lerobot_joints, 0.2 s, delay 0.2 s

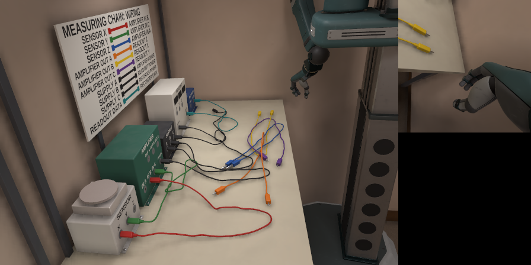R joints 63 81 141 -82 -26, 173 -225 74, -19 -21 -96, 74 -67 0, 34, tips 15 22 125, 24 71 125, 6 71 126. Torso joints 849. Base. Camera 177 1159 567, 31 -84 -44, -95 -30 -9
{"j1.pos": 62.9, "j2.pos": 81.4, "j3.pos": 140.9, "j4.pos": -82.3, "j5.pos": -26.4, "grip.pos": 35, "thumb_x.pos": 14.8, "thumb_y.pos": 22.3, "thumb_z.pos": 124.6, "index_x.pos": 23.6, "index_y.pos": 71.1, "index_z.pos": 125.2, "middle_x.pos": 6.4, "middle_y.pos": 71.3, "middle_z.pos": 125.5, "t1.pos": 848.5, "forward.pos": 0.0, "left.pos": 0.0, "turn_left.pos": 0.0}

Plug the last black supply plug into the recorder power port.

{"j1.pos": 59.6, "j2.pos": 80.6, "j3.pos": 140.9, "j4.pos": -81.4, "j5.pos": -26.1, "grip.pos": 35, "thumb_x.pos": 14.8, "thumb_y.pos": 22.6, "thumb_z.pos": 123.9, "index_x.pos": 24.2, "index_y.pos": 71.6, "index_z.pos": 124.8, "middle_x.pos": 6.4, "middle_y.pos": 70.9, "middle_z.pos": 124.9, "t1.pos": 848.6, "forward.pos": 0.0, "left.pos": 0.0, "turn_left.pos": 0.0}
